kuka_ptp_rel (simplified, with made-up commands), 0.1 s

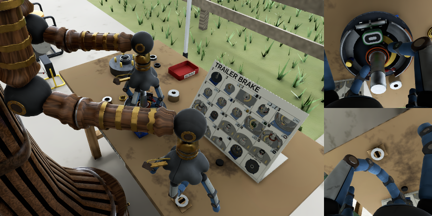R joints 45 -13 2 104 0 -92 -66, 322 -504 96, 0 0 -100, 94 33 0, 0, tips 0 -5 162, 116 0 177, 0 8 162, -115 0 177. L joints -21 6 -25 87 2 -95 -10, 441 -96 110, -2 3 -100, -56 83 3, 68, tips 0 44 177, 146 0 158, 0 -44 176, -145 0 158. Torso joints 674. Base. Camera 22 -794 797, 45 60 -66, 81 -59 0

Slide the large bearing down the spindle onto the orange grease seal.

L: PTP_REL {A1 0.01, A2 -0.03, A3 0.01, A4 0.11, A5 -0.01, A6 -0.09, A7 -0.01}
L: GRIP(68.3)
